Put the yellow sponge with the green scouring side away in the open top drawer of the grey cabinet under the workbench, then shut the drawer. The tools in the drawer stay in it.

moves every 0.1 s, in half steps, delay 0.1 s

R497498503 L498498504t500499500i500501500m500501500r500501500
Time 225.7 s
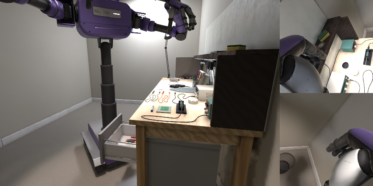C513 R454433435500600500552500414168t526482716i537682718m507683719r478684713l451681680e321403479 L577445560500600500448500586168t526518716i537318718m507317719r478316713l451319680e612434681

L505502490499504498500t500497501r500502500l500501501
L515508469499512496500t500489503i500507502m500506500r500505500l500503502
R500498503 L527514445500520494500t500496501i500503501m500501500
L537514426499526493500i500503500m500501500r500501500l500499500
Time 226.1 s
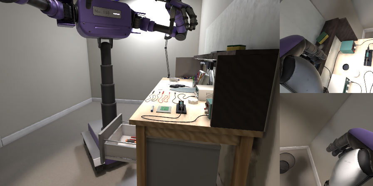C513 R454433435500600500552500414168t526482716i537682718m507683719r478684713l451681680e321403479 L580447554503600501456500590162t526511718i537323720m507321719r478321713l451323682e611434679

L542512414497528490500i500499500m500501500r500504500l500502501
L542510408492528488500t500493502i500503501m500504500r500506500l500504502
L544506407490528488500t500495500i500505500r500504500l501500500
L547506407490528488500m500505500r500504500l500504502
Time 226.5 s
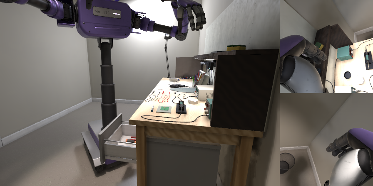C513 R454433435500600500552500414168t526482716i537682718m507683719r478684713l451681680e320403479 L590450534509600502478500598157t526508719i537327721m507323719r478326713l451325683e610435669

L547506407488528489500m500505500r500505500l500505502
L545504406487526488500t500498499i500503499m500505500r500505500l500505503
L547502407487526488500t500496500i500505500m500505500r500505500l500503502
L547502407487526488500t500495500i500505500m500505500r500504500l500503502
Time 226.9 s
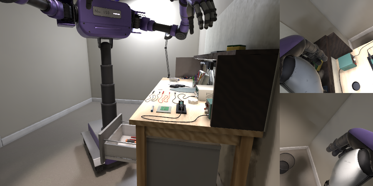C513 R454433435500600500552500414168t526482716i537682718m507683719r478684713l451681680e320403479 L602452514515599498501501600149t527505718i537331719m507329719r478331713l451329685e607433656

L547502407487526488500t500495500i500506500m500505500r500505500l500501501e475494434
L548506406488526486500t500495500i500505500m500505500r500505500l501504502
L548506406487526485500t500495500i500505500m500505500r500505500
L547510407487526485500t500495500i500505500m500505500r500505500l500504502
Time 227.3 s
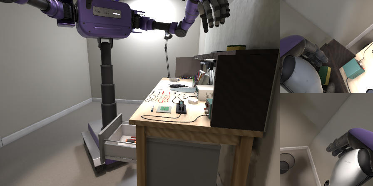C513 R454433435500600500552500414168t526482716i537682718m507683719r478684713l451681680e320403479 L613453493520598493523502597136t526499718i537338719m507336719r478337713l452334687e602428641

L546514413487526485500t500496500i500505500m500505500r500504500
L544520420488526486500t500497500m500505500l500503501
L541524428488524486500t500494500i500504500m500502500l500503501e438490413
L533530440488522486500t500499500i500501500m500502500e437494417
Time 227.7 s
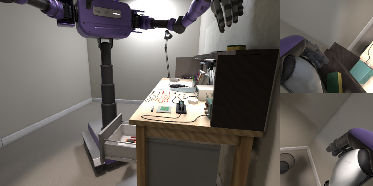C513 R454433435500600500552500414168t526482716i537682718m507683719r478684713l451681680e320403479 L624458474523596486545502589125t526493718i537343719m507342719r478341713l452341690e592422623

L524538451490520485500
L521544463490518485500
L514548477491518487500
L505538490494512490500
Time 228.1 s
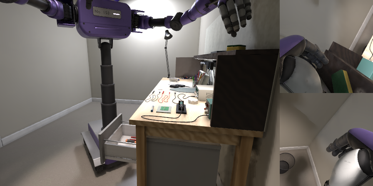C513 R454433435500600500552500414168t526482716i537682718m507683719r478684713l451681680e321403479 L629467465525594479559502580124t526493718i537343719m507342719r478341713l452343691e584419612

L499516498
hold
hold
hold
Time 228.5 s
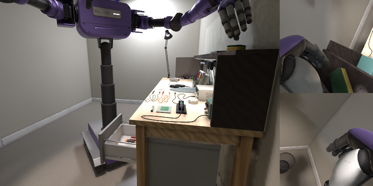C513 R454433435500600500552500414168t526482716i537682718m507683719r478684713l451681680e321403479 L630469464528593477561501580125t526493718i537343719m507342719r478341713l452343691e584421612

hold
L498514501
L497526497497502500500
L497538497
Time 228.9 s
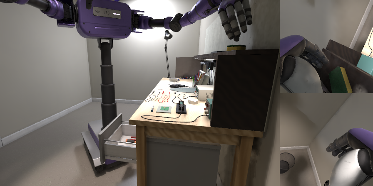C513 R454433435500600500552500414168t526482716i537682718m507683719r478684713l451681680e321403479 L630473463528593477561502579125t526493718i537343719m507342719r478341713l452343691e584422612

L500542497t500496500i500505500m500504500r500505500l500502500
L500534500499500498500m500505500
L497522503t500492500i500509500m500508500r500509500l499505500
L494508505t500489500i500512500m500512500r500512500l498505498
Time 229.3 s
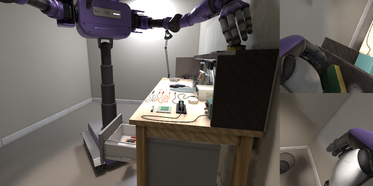C513 R454433435500600500552500414168t526482716i537682718m507683719r478684713l451681680e321403479 L631482461527593477562502579115t526489718i536349719m507348719r478347713l453350693e581423609

L494500508t500489500i500512500m500512500r500512500l499505498
Lt500490500i500512500m500512500r500512500l500508499
L490488503496502498500t500490500i500505500m500505500r500505500l500505500
Lt500497500i500504500m500505500r500505500l500505500
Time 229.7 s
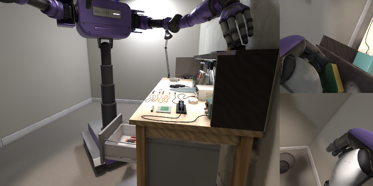C513 R454433435500600500552500414168t526482716i537682718m507683719r478684713l451681680e321403479 L632484462528593477561501579089t526477718i536362719m507361719r478362713l452359691e581424610

Lt500497500m500504500
L483470499t500496500
L479458500
L474444504497502497500t500497500m500501500r500504500l500504500
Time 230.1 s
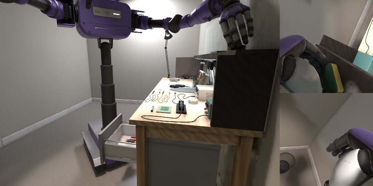C513 R454433435500600500552500414168t526482716i537682718m507683719r478684713l451681680e321403479 L633483463528593478561501580085t526475718i536363719m507364719r478364713l452361691e582424610

L467434507499500498500t500492499i500505499m500503499r500505500l500505500
L454426508t501487498i500507499m500504499
L444422506t501486498i500508499m500505499
L455442499t500488499i500507500m500505500r500502500l500502500
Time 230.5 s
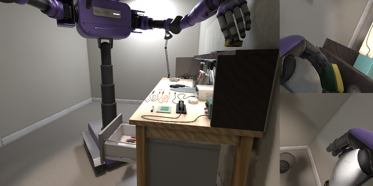C513 R454433435500600500552500414168t526482716i537682718m507683719r478684713l451681680e321403479 L627473466529593479559500581075t527468717i536367719m507366719r478369713l452366691e586427616

Lt500494500r500503500l500503500
Lt500497500i500504500r500504500l500504500
Lt500498500m500503500r500504500l500504500
Lt500499500r500503500
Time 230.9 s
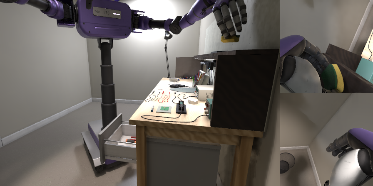C513 R454433435500600500552500414168t526482716i537682718m507683719r478684713l451681680e321403479 L624469464529593477561500579071t527466717i537369719m507369719r479373713l452370691e585426615

Lt500499500r500502500l500502500
L500496506498500501500t500499500
Li500502500
L494496505t500499500
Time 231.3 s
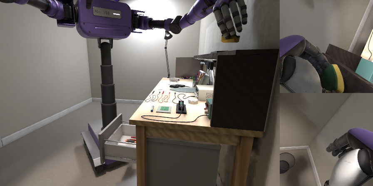C513 R454433435500600500552500414168t526482716i537682718m507683719r478684713l451681680e321403479 L624469464528593477561501579073t527469718i537369719m507369719r479375713l452372691e585426615

L469494510500494500500e486492483
L441494517501486502500
L412498523501482502500i500502500
L396508529501482502500
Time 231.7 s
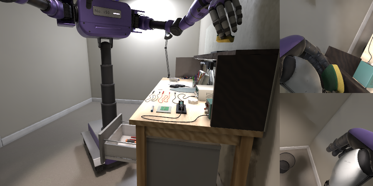C513 R454433435499600500552501414168t526482716i537682718m507683719r478684713l451681680e321402479 L613469467530593480553501585075t526470718i537369719m507370719r479375713l452372691e588432621

L390518529501484504500
L394526528502484506500
L397532528503484510500
L397536528503486510500
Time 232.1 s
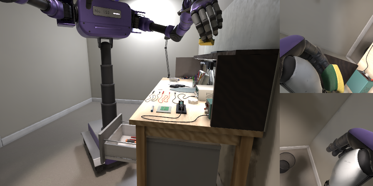C513 R454433435499600500552501414168t526482716i537682718m507683719r478684713l451681680e321402479 L590474473530594483539504592075t526470718i537369720m507369719r479375713l452372691e589444629

L396540529505486509500
L397544531504486507500
L399548529504486507500
L400552531504488507500e467540486
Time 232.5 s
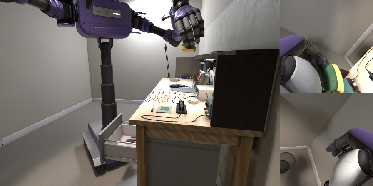C513 R454433435499600500552501414168t526482716i537682718m507683719r478684713l451681680e321402479 L568483478528595486527506596075t526470718i537369720m507369719r479375713l452372691e585455631

L400556528504488507500e464542483
L403556528502486509500e459544483
L403558528503486510500
L407556527502486509500
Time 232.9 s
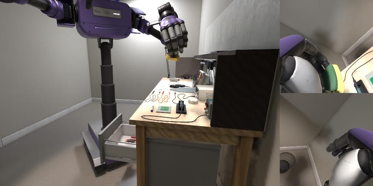C513 R454433435500600500552500414168t526482716i537682718m507683719r478684713l451681680e321403479 L547495484523597488515509599075t526470718i537369720m507369719r479375713l452372691e579466633

L407560527504488507500
L409562526502488506500
L409564526504486507500
L409568526502486509500
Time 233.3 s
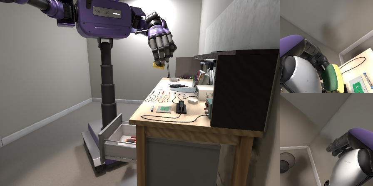C513 R454433435499600500552500414168t526482716i537682718m507683719r478684713l451681680e321403479 L528508489518598490502510599075t526470718i537369720m507369719r479375713l452372691e569478633

L407572524501488507500
L410574525501486507500
L413574525501486507500
L416576525499486508500e440544504
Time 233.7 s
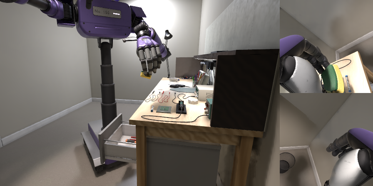C513 R454433435499600500552500414168t526482716i537682718m507683719r478684713l451681680e321403479 L508524493513599491490510599075t527470718i537369720m507370719r479375713l452372691e555491634

L420578527499486508500
L422578525499486508500
L423578524499486508500
L426582524499486508500
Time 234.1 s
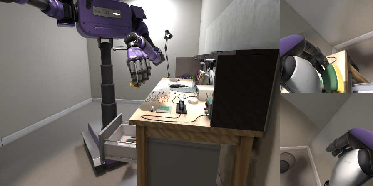C513 R454433435500600500552500414168t526482716i537682718m507683719r478684713l451681680e321403479 L491541497507599491477510597075t526470718i537369720m507369719r479375713l452372691e542501638

L430586523498486510500e441538517
L432588522498484510500e441534517
L436592521499484511500e438532519
L440594520499484511500e437528522
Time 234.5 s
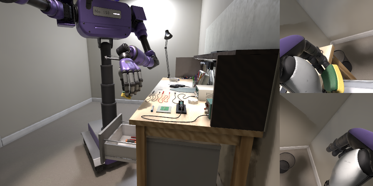C513 R454433435500600500552500414168t526482716i537682718m507683719r478684713l451681680e321403479 L476560501500600492465508593075t526470718i537369720m507369719r479375713l452372691e528510644

L448600519498482513500e441526524
L455602518496482511500e443524523
L469608516498482513500e449522520
L481610511498480513500e456516517
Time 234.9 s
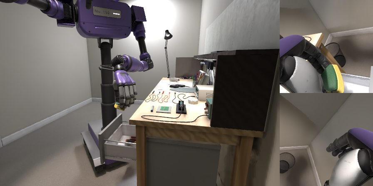C513 R454433435500600500552500414168t526482716i537682718m507683719r478684713l451681680e321403479 L466582504492599491452504587075t527471718i537369720m507370719r479375713l452372691e515516650

L498610504496484511500e467510510
L510608499495488507500e476504502
L520610499e483500493
L521610500496498501500e485496486
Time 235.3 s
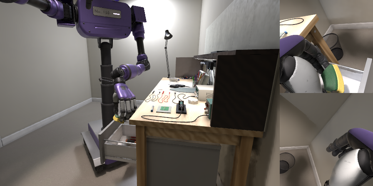C513 R454433435500600500552500414168t526482716i537682718m507683719r478684713l451681680e321403479 L466607504488599491444501583075t527471718i537369720m507370719r479375713l452372691e509518651

L521608500e487492479
L520604499e502482459
L521606500e515472437
L526604499e508464424
